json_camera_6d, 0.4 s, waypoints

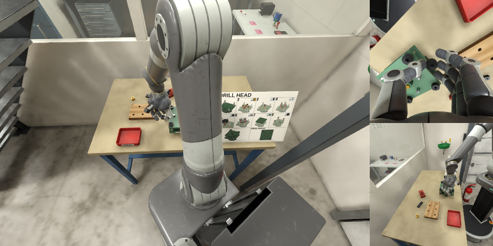R -123 -39 831, -1 57 82, -80 -50 34, 23, tips 0 -23 175, 30 18 177, 0 23 179, -30 18 177. Base. Head -36 55. Camera 794, 0 -57 -82
{"arm": {"position": [-0.123, -0.039, 0.831], "rotation": [-0.602, 0.653, -0.459, -0.798, -0.497, 0.340], "gripper": 0.023, "thumb": [0.000, -0.023, 0.175], "index": [0.030, 0.018, 0.177], "middle": [0.000, 0.023, 0.179], "ring": [-0.030, 0.018, 0.177]}, "base": [0.000, 0.000, 0.000], "head": [-0.629, 0.960]}

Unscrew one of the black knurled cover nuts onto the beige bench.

{"arm": {"position": [-0.162, -0.008, 0.891], "rotation": [-0.922, 0.319, -0.219, -0.387, -0.765, 0.515], "gripper": 0.008, "thumb": [0.000, -0.017, 0.173], "index": [0.030, 0.018, 0.177], "middle": [0.000, 0.015, 0.177], "ring": [-0.030, 0.018, 0.177]}, "base": [0.000, 0.000, 0.000], "head": [-0.629, 0.960]}
